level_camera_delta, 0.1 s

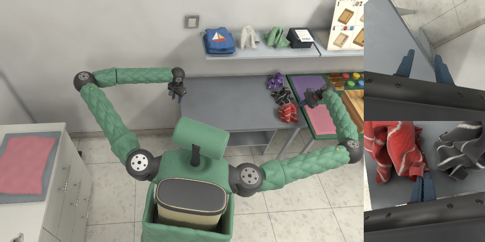R 822 1342 1179, -58 81 9, -8 -17 98, 2. L 7 1258 1139, 0 100 0, -79 -1 61, 40. Base. Camera 2120, 2 79 61, 100 -3 0

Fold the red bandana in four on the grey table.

R489461495499500500498 L500500500
